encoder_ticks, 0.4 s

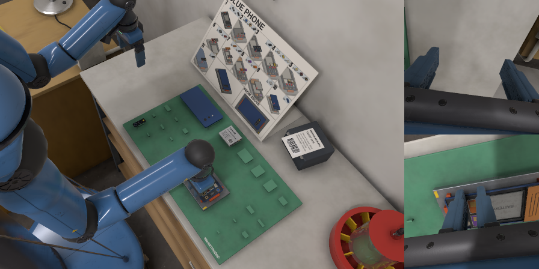R joints 9 -3 106 0 -104 -6, 413 -269 46, 0 0 -100, 6 100 0, 18. L joints 0 16 99 0 -114 0, 520 216 132, 1 0 -100, 0 100 0, 94. Torso joints 780. Base. Camera 125 -563 1069, 35 36 -86, 78 -63 6
2153,2018,3257,2050,868,1985,18,2047,2226,3178,2046,749,2048,94,780,0,0,2048

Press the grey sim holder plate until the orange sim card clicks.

2153,2019,3261,2050,863,1985,0,2047,2226,3178,2046,749,2048,94,780,0,0,2048
